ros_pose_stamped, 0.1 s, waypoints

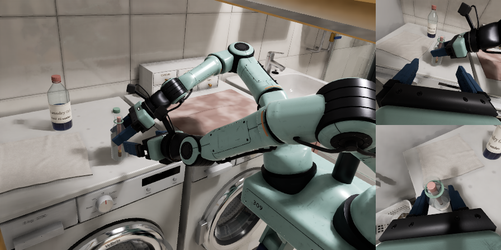R 339 -499 93, 73 -25 -64, -32 -95 0, 48. L 322 -357 146, 8 -92 -38, -100 -9 0, 94. Camera 660 251 582, -55 -69 -48, -81 58 9
right_pose: {position: {x: 0.3391, y: -0.4990, z: 0.0931}, orientation: {x: 0.893, y: -0.145, z: 0.420, w: 0.070}}
right_gripper: {position: 0.0484}
left_pose: {position: {x: 0.3222, y: -0.3570, z: 0.1464}, orientation: {x: 0.613, y: -0.559, z: 0.412, w: 0.377}}
left_gripper: {position: 0.0936}

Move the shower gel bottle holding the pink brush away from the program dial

right_pose: {position: {x: 0.3384, y: -0.5033, z: 0.0930}, orientation: {x: 0.895, y: -0.143, z: 0.417, w: 0.073}}
right_gripper: {position: 0.0396}
left_pose: {position: {x: 0.3218, y: -0.3574, z: 0.1465}, orientation: {x: 0.611, y: -0.562, z: 0.413, w: 0.376}}
left_gripper: {position: 0.0940}
